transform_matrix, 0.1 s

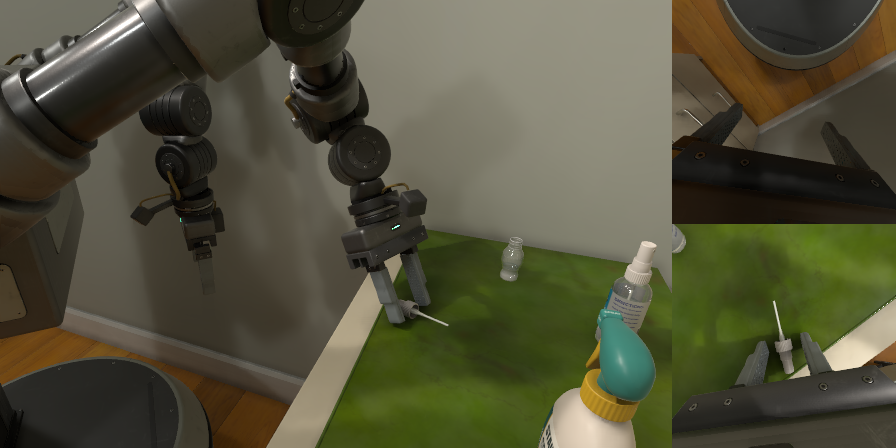R 546 -297 617, 16 -47 -87, -95 -33 0, 46. L 316 22 545, 0 0 -100, 0 100 0, 110. Camera 263 -685 964, 37 82 -44, 91 -41 1
right matrix: 0.284 -0.945 0.160 0.546 -0.821 -0.326 -0.468 -0.297 0.495 0.001 -0.869 0.617; gripper: 0.046
left matrix: -1.000 -0.001 0.000 0.316 -0.001 1.000 0.000 0.022 0.000 0.000 -1.000 0.545; gripper: 0.110

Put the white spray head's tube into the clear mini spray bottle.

right matrix: 0.284 -0.946 0.159 0.545 -0.823 -0.325 -0.466 -0.297 0.493 0.001 -0.870 0.617; gripper: 0.044
